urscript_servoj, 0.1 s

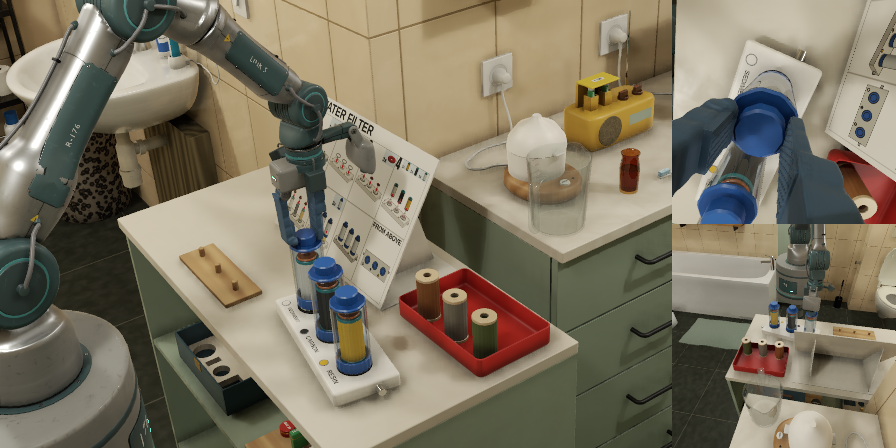R joints -36 38 101 1 42 107, 480 333 964, -1 0 -100, 95 32 0, 36. Torso joints 245. Base. Camera 394 -1164 1838, 7 86 -50, 99 -14 -10
servoj([-0.6358, 0.6563, 1.7599, 0.0091, 0.7245, 1.8699])
rq_move(152)
set_torso([0.245])
set_base([0.000, 0.000, 0.0000])

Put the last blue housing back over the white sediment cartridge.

servoj([-0.6243, 0.6500, 1.7776, -0.0020, 0.7156, 2.4165])
rq_move(255)
set_base([0.000, 0.000, 0.0002])
